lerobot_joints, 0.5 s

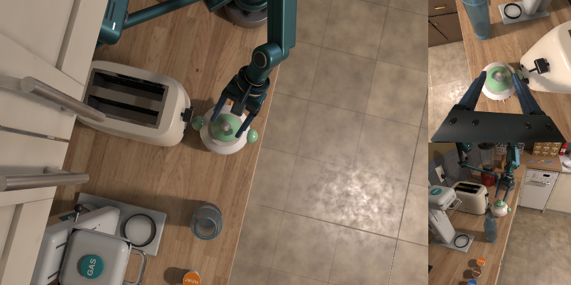R joints 25 14 112 -39 33 -111, 281 -255 151, 24 -49 -84, -90 -43 0, 60. Camera 355 -339 1019, -6 4 -100, 52 86 0
{"j1.pos": 25.2, "j2.pos": 14.2, "j3.pos": 112.0, "j4.pos": -39.4, "j5.pos": 33.0, "j6.pos": -111.0, "grip.pos": 75}

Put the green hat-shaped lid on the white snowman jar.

{"j1.pos": 20.8, "j2.pos": 6.0, "j3.pos": 104.0, "j4.pos": -30.2, "j5.pos": 48.6, "j6.pos": -120.2, "grip.pos": 75}
